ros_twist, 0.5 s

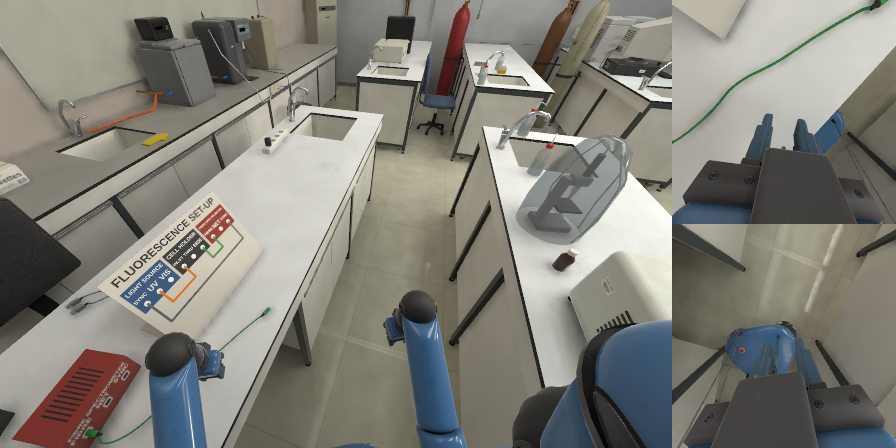R 373 -248 62, 11 -1 -99, 1 -100 1, 31. L 378 250 80, 15 1 -99, -6 -100 -2, 31. Base. Head -11 43. Camera 110 -16 801, 71 -14 -69, -20 -98 0

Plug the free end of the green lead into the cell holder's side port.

right_twist: {linear: {x: 0.000, y: 0.000, z: 0.000}, angular: {x: 0.00, y: 0.00, z: 0.00}}
right_gripper: {position: 0.031}
left_twist: {linear: {x: 0.179, y: -0.124, z: -0.030}, angular: {x: 0.03, y: 0.15, z: -0.76}}
left_gripper: {position: 0.031}
cmd_vel: {linear: {x: 0.000, y: 0.000}, angular: {z: 0.000}}
head: {pan: 0.00, tilt: 0.00}
